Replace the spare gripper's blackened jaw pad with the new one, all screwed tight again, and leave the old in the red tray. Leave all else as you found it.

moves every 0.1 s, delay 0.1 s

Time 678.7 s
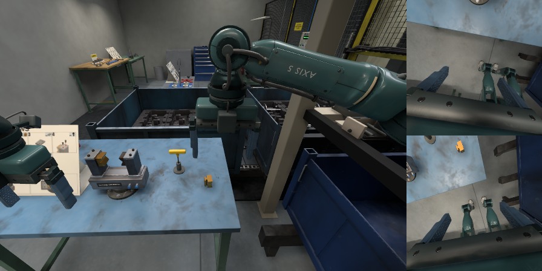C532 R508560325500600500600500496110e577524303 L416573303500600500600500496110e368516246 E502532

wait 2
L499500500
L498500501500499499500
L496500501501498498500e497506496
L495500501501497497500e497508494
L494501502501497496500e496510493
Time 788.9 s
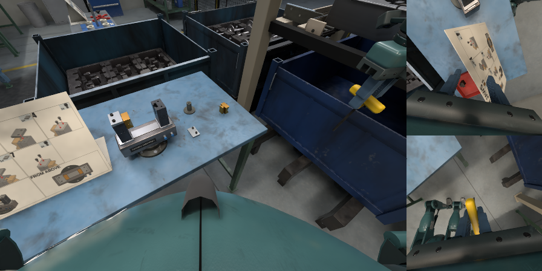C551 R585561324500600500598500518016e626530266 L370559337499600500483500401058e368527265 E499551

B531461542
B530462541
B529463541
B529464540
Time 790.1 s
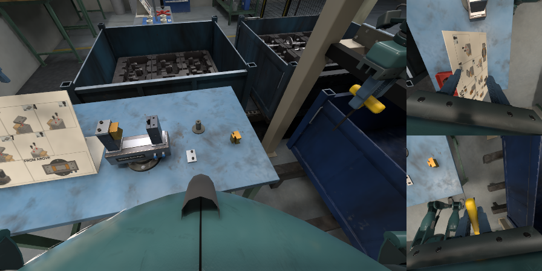C551 R585561324500600500598500518016e626530265 L370559337499600500483500401058e367527264 E499551

B519476527
B518477525
B516479523
B515481521
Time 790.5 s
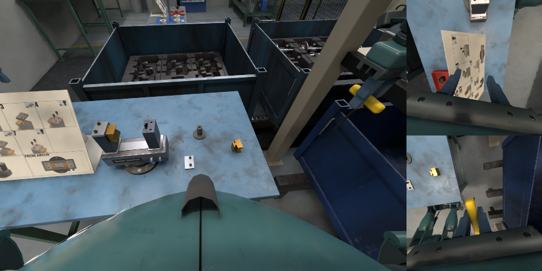C551 R585561324501600500598500518016e626530265 L370559337499600500483500401058e368527265 E499551

B513483518
B511485516
B510487514
B508489512
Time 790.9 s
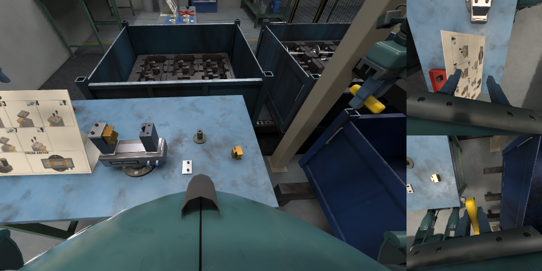C551 R585561324501600500598500518016e626530265 L370559337499600500483500401058e368527264 E499551

B507491509
B505493507
B503496505
B501498502
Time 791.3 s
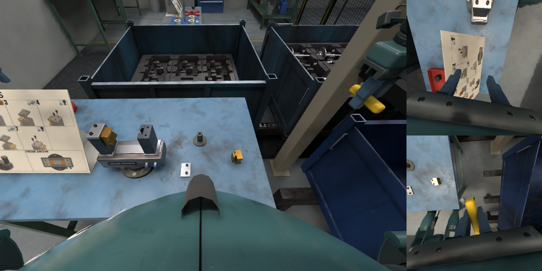C551 R585561324500600500598500518016e626530266 L370559337499600500483500401058e368527265 E499551

hold
hold
hold
L518503500500499500500
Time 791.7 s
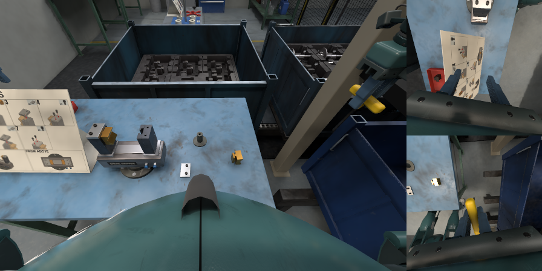C551 R585561324500600500598500518016e626530266 L370559337499600500483500401058e368527265 E499551

L538506499
L554508500500498500500
L563509501500497500500
L567510502
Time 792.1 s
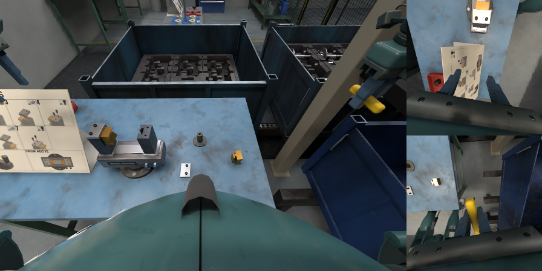C551 R585561324501600500598500518016e626530266 L384562337499600500485500401058e368527266 E499551

L568512501500498499500e511495522
L569510500500497499500
L571508499500497499500
L571508499499497499500
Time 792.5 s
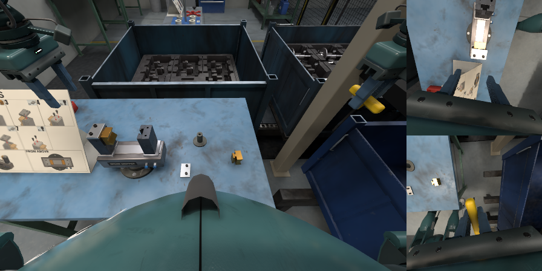C551 R585562324501600500598500518016e626530266 L413566337499600501489500401058e373526275 E499551

L571509499499497499500
L569509499e532493536
L568509499500498499500e536493534
L567508500500497499500e541494534
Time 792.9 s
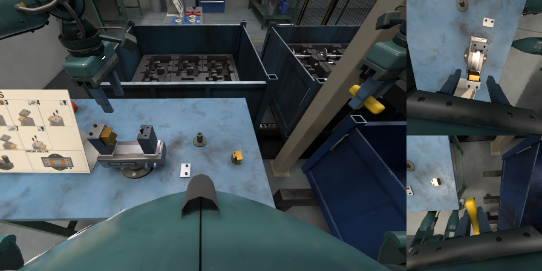C551 R585562324501600500598499518016e626530265 L443570336499600500493500400058e385524290 E499551

L567509500500497500500
L567510501501497500500
L566515501500497499500
L562520501500498499500
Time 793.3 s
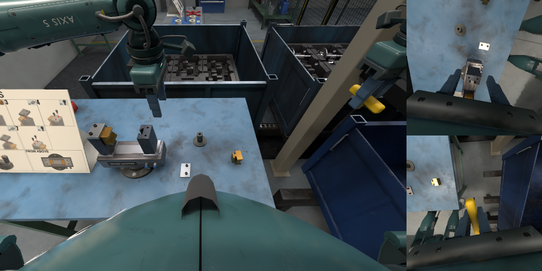C551 R585561324501600500598499518016e626530266 L472574336499600500497500400058e404522305 E499551

L556527500500498499500
L548533500501497499500
L542537499501497500500
L539540501501498500500
